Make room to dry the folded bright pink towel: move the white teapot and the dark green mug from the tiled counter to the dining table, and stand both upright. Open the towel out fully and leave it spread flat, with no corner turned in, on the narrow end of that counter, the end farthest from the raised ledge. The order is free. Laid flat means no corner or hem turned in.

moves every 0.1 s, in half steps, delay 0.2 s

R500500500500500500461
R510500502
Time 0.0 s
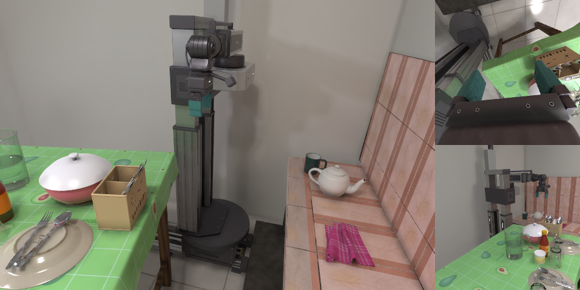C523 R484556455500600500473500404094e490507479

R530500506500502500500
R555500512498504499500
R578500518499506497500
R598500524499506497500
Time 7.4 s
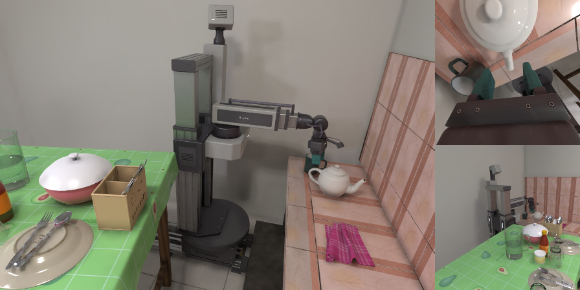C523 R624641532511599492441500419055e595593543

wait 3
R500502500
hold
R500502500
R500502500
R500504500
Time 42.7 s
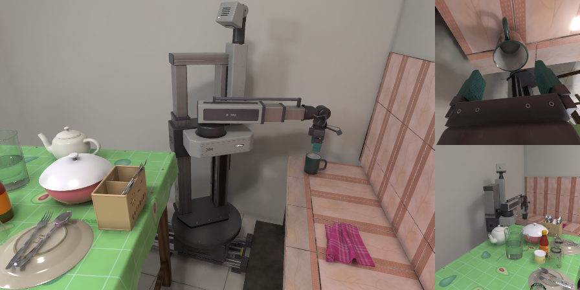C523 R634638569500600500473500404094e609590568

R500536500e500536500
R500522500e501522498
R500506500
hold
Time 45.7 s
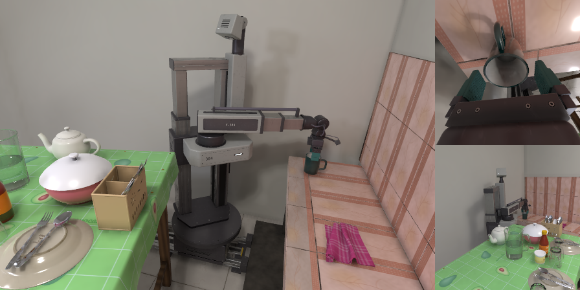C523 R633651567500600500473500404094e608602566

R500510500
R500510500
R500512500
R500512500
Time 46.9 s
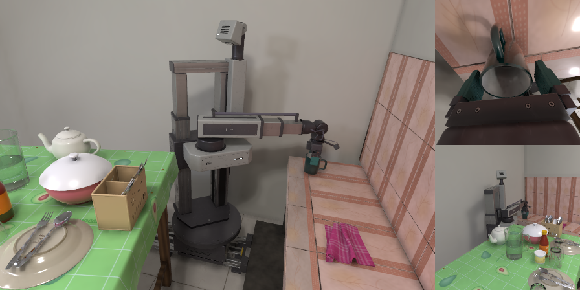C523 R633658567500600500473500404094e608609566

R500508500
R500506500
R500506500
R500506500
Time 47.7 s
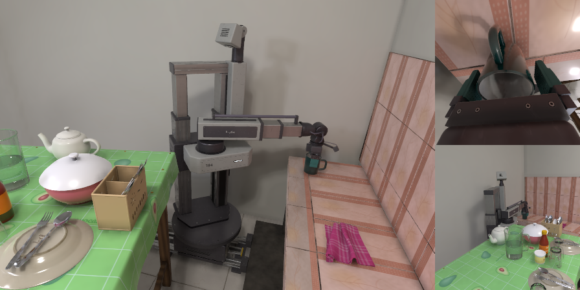C523 R633661567500600500473500404094e608612566

hold
hold
hold
R500500500500500500466
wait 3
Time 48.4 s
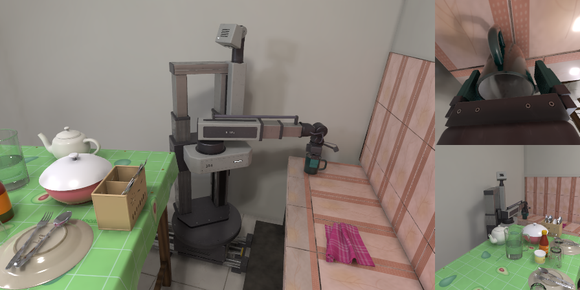C523 R633661567500600500473500404094e608612566

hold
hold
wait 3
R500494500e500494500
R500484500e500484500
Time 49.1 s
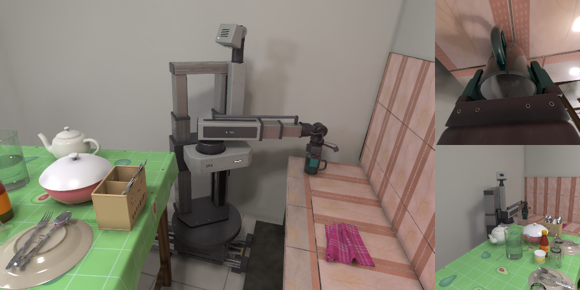C523 R633661567500600500473500404080e608612566

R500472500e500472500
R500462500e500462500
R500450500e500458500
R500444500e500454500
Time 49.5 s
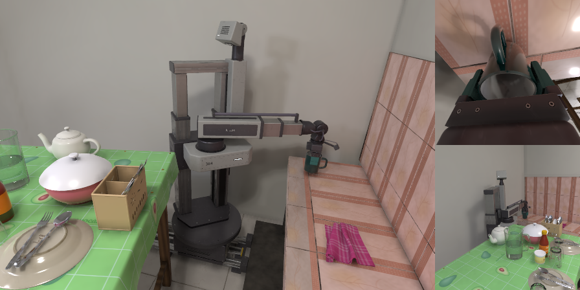C523 R633657567500600500473500404080e608609566

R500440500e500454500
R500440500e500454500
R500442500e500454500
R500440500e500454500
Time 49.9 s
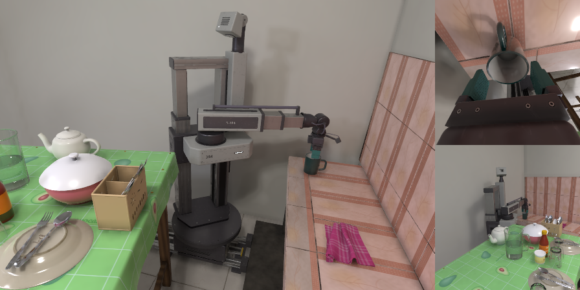C523 R633647567500600500473500404080e608600566

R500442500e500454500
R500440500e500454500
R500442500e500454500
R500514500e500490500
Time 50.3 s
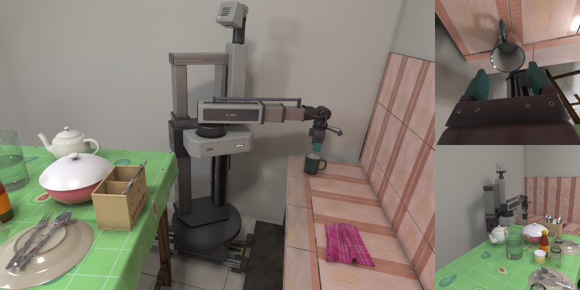C523 R633637567500600500473500404069e608590566

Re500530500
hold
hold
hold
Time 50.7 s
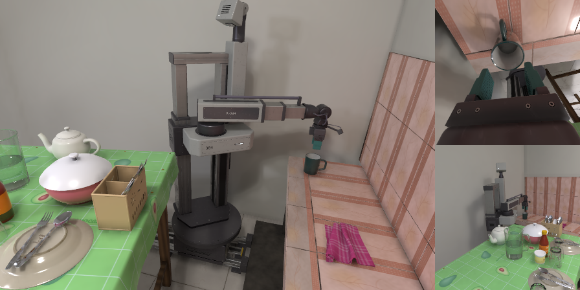C523 R633638567500600500473500404060e608587566

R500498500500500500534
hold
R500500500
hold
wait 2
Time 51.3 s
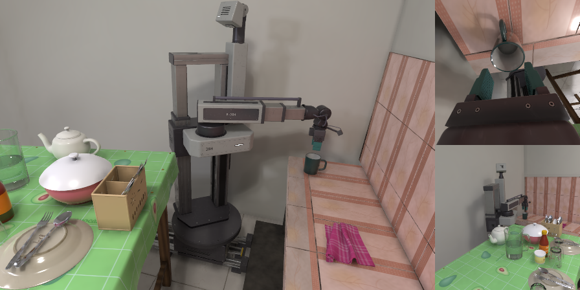C523 R633638567500600500473500404060e608589566

hold
hold
hold
hold
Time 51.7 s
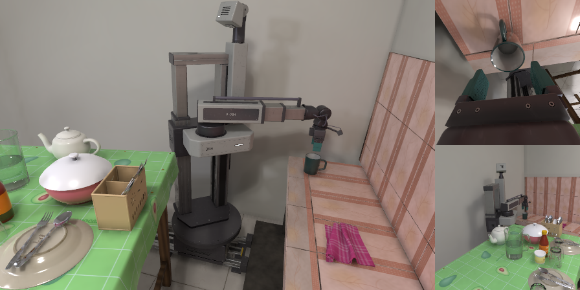C523 R633638567500600500473500404085e608589566

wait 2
R500504500
R500516500e500516500
R500532500e500532500
R500544500e500542500
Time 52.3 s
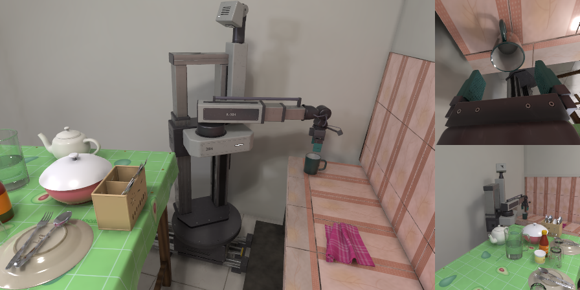C523 R633638567500600500473500404094e608589566

R500548500e500546500
R500542500e500542500
R500528500e500528500
hold
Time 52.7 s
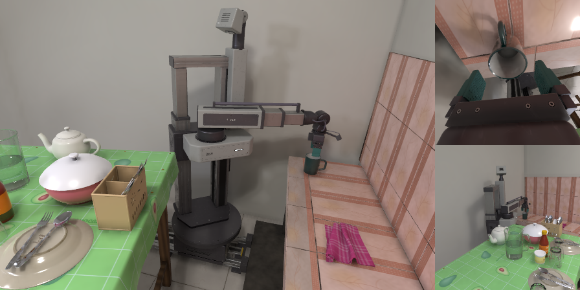C523 R633646567500600500473500404094e608597566

hold
hold
hold
hold
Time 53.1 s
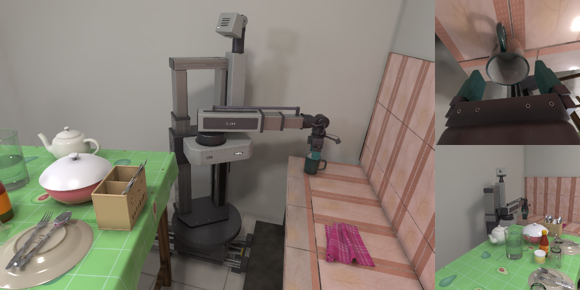C523 R633649567500600500473500404094e608601566

R500502500
hold
R500502500
R500502500
R500504500
R500506500
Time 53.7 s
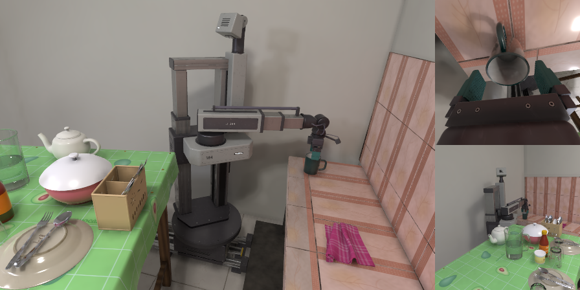C523 R633650567500600500473500404094e608601566

R500506500
R500506500
R500508500
R500508500
